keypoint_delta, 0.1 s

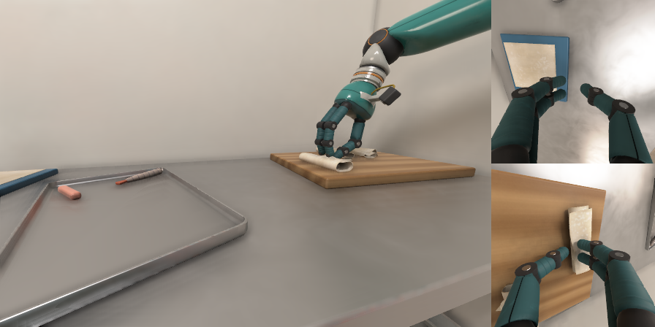R 185 60 407, -42 90 -13, -85 -44 -28, 12, tips 0 -15 146, 12 14 147, -12 14 147. L -420 23 204, -5 98 18, 29 19 -94, 21, tips 0 20 145, 12 -19 146, -12 -18 147. Base. Head -18 12. Camera 958, 0 21 98, 100 0 0

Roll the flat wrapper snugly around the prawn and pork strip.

R501498500504502501496498499t500500500i500500500m500500500 L500500500501501496499499504t500500500i500500500m500500500 B500500500
